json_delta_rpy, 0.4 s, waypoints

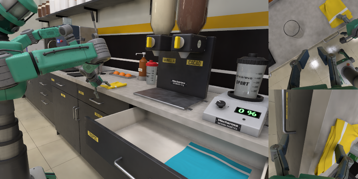R 594 30 870, 61 5 -79, 79 6 62, 108. L 519 246 1099, 44 -13 -89, -27 -96 0, 26. Base. Camera 21 -980 1188, 63 74 -25, 77 -64 4

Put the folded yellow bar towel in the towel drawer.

{"right": {"position": {"x": -15.6, "y": -1.0, "z": 7.7}, "rotation": {"roll": 0.5, "pitch": -6.7, "yaw": 0.0}, "grip": 0.45}, "left": {"position": {"x": -0.4, "y": 0.1, "z": 0.8}, "rotation": {"roll": 0.1, "pitch": -0.1, "yaw": 0.0}}, "base": {"forward": 0.2, "left": 0.0, "turn_left": 0.0}}
